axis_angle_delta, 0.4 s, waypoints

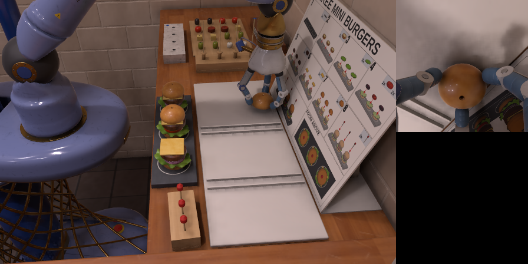R 581 115 940, 1 0 -100, 96 29 1, 52, tips 0 -34 147, 30 17 147, -29 17 147. Base. Camera 494 -612 1435, -9 76 -65, 99 10 -2

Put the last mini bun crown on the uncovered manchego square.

position: 0.0 0.0 2.1; rotation: -0.16 0.99 -0.04 0.1; gripper: 3.7; thumb: 0.0 0.3 0.0; index: -0.5 -0.3 -0.1; middle: 0.5 -0.3 -0.1
base: 0.0 0.0 0.0
